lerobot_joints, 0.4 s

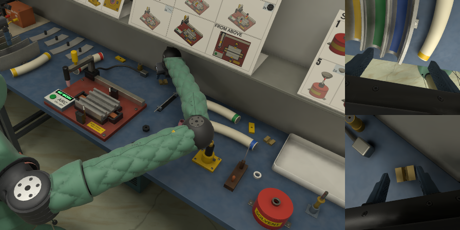R joints 101 31 -99 84 -79 58 -3, 952 -39 50, 29 40 -87, 81 -58 0, 54. L joints -54 86 81 114 99 -116 22, 507 652 166, 0 0 -100, 0 -100 0, 110. Torso joints 472. Camera -112 -808 992, 62 40 -68, 60 -79 8
{"right_j1.pos": 101.2, "right_j2.pos": 31.3, "right_j3.pos": -99.0, "right_j4.pos": 83.6, "right_j5.pos": -78.7, "right_j6.pos": 58.3, "right_j7.pos": -3.4, "right_grip.pos": 49, "left_j1.pos": -53.8, "left_j2.pos": 85.9, "left_j3.pos": 81.4, "left_j4.pos": 114.2, "left_j5.pos": 99.4, "left_j6.pos": -115.8, "left_j7.pos": 22.4, "left_grip.pos": 100, "t1.pos": 472.2}

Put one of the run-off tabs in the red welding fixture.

{"right_j1.pos": 101.0, "right_j2.pos": 31.2, "right_j3.pos": -99.0, "right_j4.pos": 83.3, "right_j5.pos": -79.1, "right_j6.pos": 57.8, "right_j7.pos": -3.4, "right_grip.pos": 49, "left_j1.pos": -53.8, "left_j2.pos": 85.9, "left_j3.pos": 81.4, "left_j4.pos": 114.2, "left_j5.pos": 99.4, "left_j6.pos": -115.8, "left_j7.pos": 22.4, "left_grip.pos": 100, "t1.pos": 472.3}
